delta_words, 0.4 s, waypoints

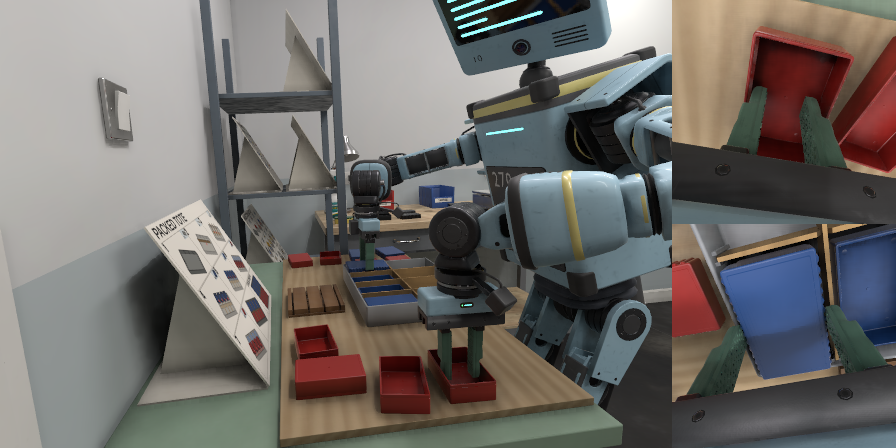R 69 272 1024, -3 100 3, 12 3 -99, 69. L 167 311 534, 0 100 0, -100 0 -8, 30. Base. Camera 344, -1 16 99, 100 5 0

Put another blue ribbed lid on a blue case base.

R down 3 tipnear 1 tipright 1 close 8 L right 0
